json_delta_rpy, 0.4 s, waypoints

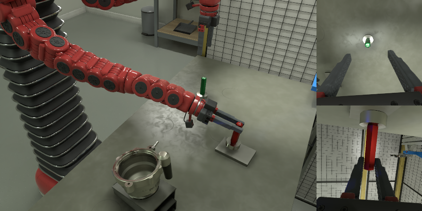R 928 -8 115, 95 17 -27, -18 98 0, 22. L 680 239 235, 0 0 -100, 0 100 0, 80. Camera 1053 -709 713, -42 67 -61, 85 53 -1

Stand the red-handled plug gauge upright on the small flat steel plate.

{"right": {"position": {"x": -1.7, "y": -1.4, "z": -6.0}, "rotation": {"roll": 0.1, "pitch": -3.9, "yaw": 0.0}, "grip": 0.00}, "left": {"position": {"x": 0.1, "y": 0.3, "z": 0.2}, "rotation": {"roll": 0.0, "pitch": -0.1, "yaw": 0.0}}}
